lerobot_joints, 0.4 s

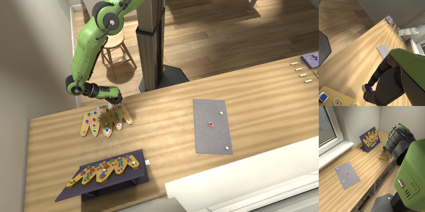R joints -63 49 28 83 11, -109 -577 155, 19 -13 -97, 78 62 8, 4, tips 16 33 124, 16 61 126, 6 44 67, -10 41 59. Torso joints 846. Base. Camera 202 -855 882, -12 40 -91, 96 29 0
{"j1.pos": -63.3, "j2.pos": 49.4, "j3.pos": 28.1, "j4.pos": 82.8, "j5.pos": 11.5, "grip.pos": 5, "thumb_x.pos": 15.5, "thumb_y.pos": 32.9, "thumb_z.pos": 124.2, "index_x.pos": 15.8, "index_y.pos": 60.5, "index_z.pos": 126.3, "middle_x.pos": 6.3, "middle_y.pos": 44.2, "middle_z.pos": 67.1, "ring_x.pos": -9.9, "ring_y.pos": 41.5, "ring_z.pos": 59.3, "t1.pos": 846.1, "forward.pos": 0.0, "left.pos": 0.0, "turn_left.pos": 0.0}

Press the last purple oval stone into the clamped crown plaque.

{"j1.pos": -63.5, "j2.pos": 49.5, "j3.pos": 28.1, "j4.pos": 83.1, "j5.pos": 11.5, "grip.pos": 0, "thumb_x.pos": 15.9, "thumb_y.pos": 38.0, "thumb_z.pos": 123.4, "index_x.pos": 16.5, "index_y.pos": 55.0, "index_z.pos": 124.9, "middle_x.pos": 6.3, "middle_y.pos": 44.3, "middle_z.pos": 67.3, "ring_x.pos": -9.9, "ring_y.pos": 41.5, "ring_z.pos": 59.5, "t1.pos": 807.7, "forward.pos": 0.0, "left.pos": 0.0, "turn_left.pos": 0.0}
